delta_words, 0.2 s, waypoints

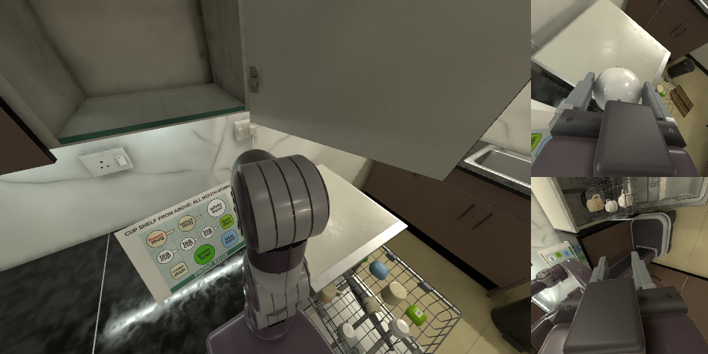R 504 610 -260, -34 71 62, 35 70 -62, 42. L 69 436 464, 56 64 53, 78 -19 -60, 85. Base. Head 60 40. Camera 1603, 0 64 77, 100 0 0

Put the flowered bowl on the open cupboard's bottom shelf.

R right 0 tipaway 0 L left 140 up 41 near 60 tipnear 5 ccw 13 tipleft 13 close 5 B500500500 E500500
